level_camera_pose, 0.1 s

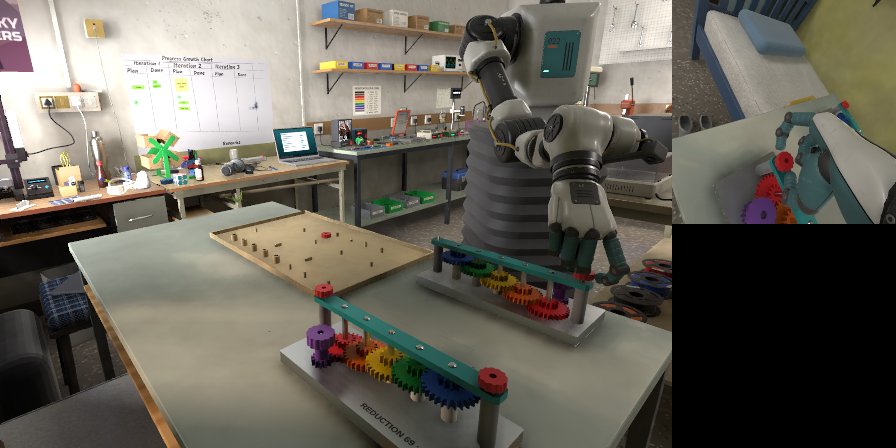R 342 253 518, -2 100 0, -28 0 -96, 8, tips 3 31 106, 31 63 108, 6 45 69, -10 42 61, -21 40 55. Base. Camera 1160, -1 30 95, 100 3 0
R586563380498600500472500404008t500500500i500500500m500500500r500500500l500500500 B500500500

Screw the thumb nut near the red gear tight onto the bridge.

R585563380498600500472500404000t506508499i496493498m500500501
